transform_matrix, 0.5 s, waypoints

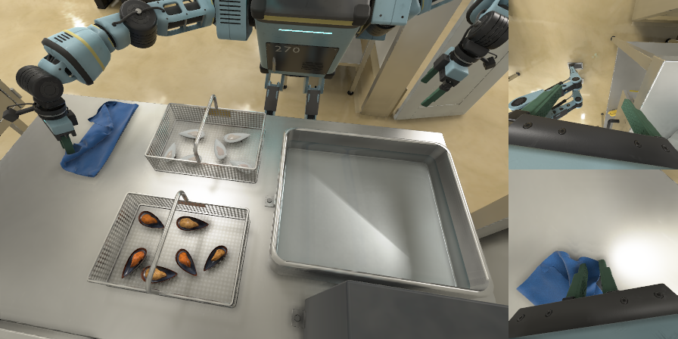R 627 -678 916, 25 -18 -95, -59 -81 0, 22. L 265 419 955, -4 -21 -98, 98 -19 1, 110. Camera 987 -37 1514, -52 -9 -85, -15 99 -1
right matrix: 0.768 -0.589 0.251 0.627 -0.560 -0.808 -0.182 -0.678 0.310 -0.001 -0.951 0.916; gripper: 0.022
left matrix: 0.185 0.982 -0.036 0.265 0.959 -0.188 -0.213 0.419 -0.216 0.005 -0.976 0.955; gripper: 0.110

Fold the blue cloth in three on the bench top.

right matrix: 0.774 -0.581 0.252 0.633 -0.551 -0.814 -0.183 -0.669 0.311 0.003 -0.950 0.917; gripper: 0.006
left matrix: 0.185 0.982 -0.039 0.265 0.958 -0.189 -0.217 0.419 -0.220 0.003 -0.975 0.955
